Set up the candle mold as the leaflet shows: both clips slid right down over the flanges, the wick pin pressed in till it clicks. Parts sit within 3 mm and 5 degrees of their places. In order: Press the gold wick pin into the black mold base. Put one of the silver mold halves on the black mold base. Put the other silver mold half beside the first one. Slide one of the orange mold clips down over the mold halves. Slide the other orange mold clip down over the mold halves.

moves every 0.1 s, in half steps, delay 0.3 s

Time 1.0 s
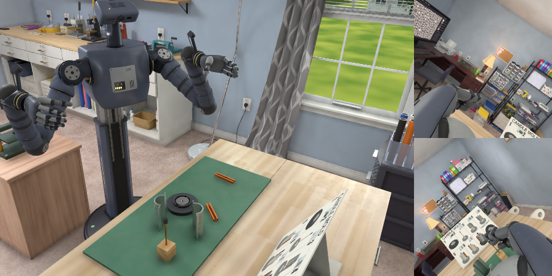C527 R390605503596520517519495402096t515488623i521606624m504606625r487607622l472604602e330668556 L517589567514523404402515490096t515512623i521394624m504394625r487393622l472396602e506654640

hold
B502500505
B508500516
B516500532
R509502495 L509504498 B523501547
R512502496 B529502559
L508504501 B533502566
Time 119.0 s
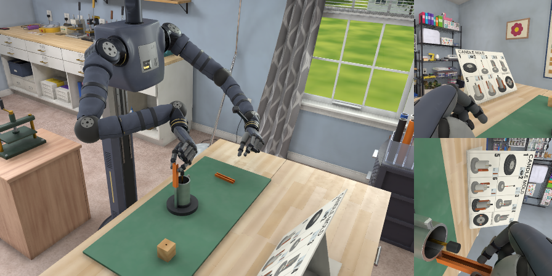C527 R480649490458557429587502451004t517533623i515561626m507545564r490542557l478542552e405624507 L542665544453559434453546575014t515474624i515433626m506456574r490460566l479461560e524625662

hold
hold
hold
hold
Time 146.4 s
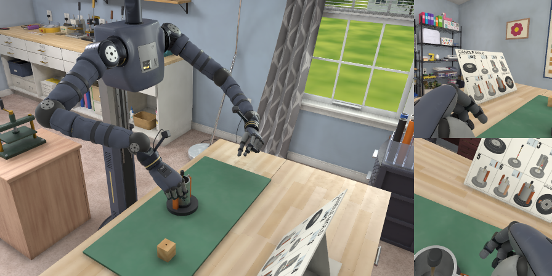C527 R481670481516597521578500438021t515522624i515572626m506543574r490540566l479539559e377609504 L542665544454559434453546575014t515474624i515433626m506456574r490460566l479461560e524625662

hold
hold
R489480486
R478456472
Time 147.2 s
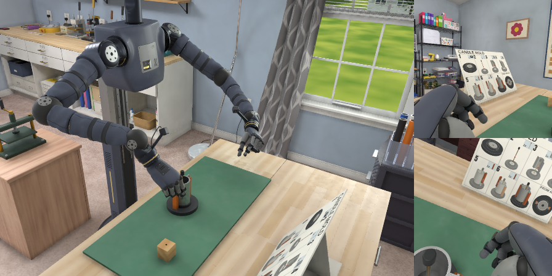C527 R479666479516597520578500438021t515522624i515572626m506543574r490540566l479539559e375605503 L542665544453559434453546575014t515474624i515433626m506456574r490460566l479461560e524625662

R465424474
R473440478
R485468487
R495490497
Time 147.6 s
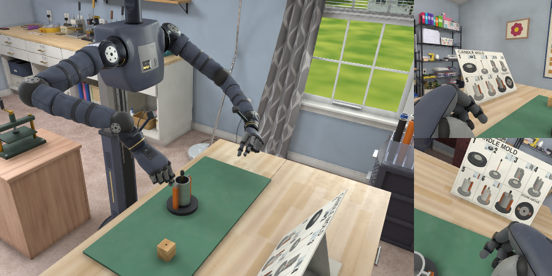C527 R471647471516597520578500438021t515522624i515572626m506543574r490540566l479539559e369588501 L542665544453559434453546575014t515474624i515433626m506456574r490460566l479461560e524625662

R500500500
hold
hold
hold
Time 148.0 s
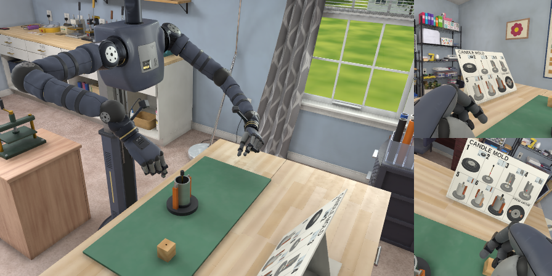C527 R467639468516597520578500438021t515522624i515572626m506543574r490540566l479539559e366579502 L542665544453559434453546575014t515474624i515433626m506456574r490460566l479461560e524625662

hold
hold
hold
hold
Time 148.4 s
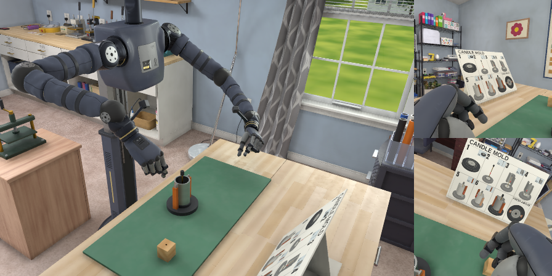C527 R467639468516597520579500438021t515522624i515572626m506543574r490540566l479539559e367579502 L542665544454559434453546575014t515474624i515433626m506456574r490460566l479461560e524625662

hold
hold
hold
hold
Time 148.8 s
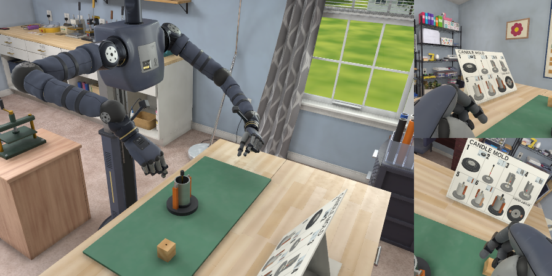C527 R467639468516597520578500438021t515522624i515572626m506543574r490540566l479539559e367579502 L542665544454559434453546575014t515474624i515433626m506456574r490460566l479461560e524625662

hold
hold
hold
hold
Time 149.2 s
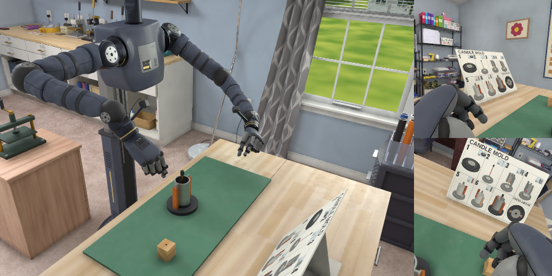C527 R467639468516597520578500438021t515522624i515572626m506543574r490540566l479539559e367579502 L542665544454559434453546575014t515474624i515433626m506456574r490460566l479461560e524625662

done
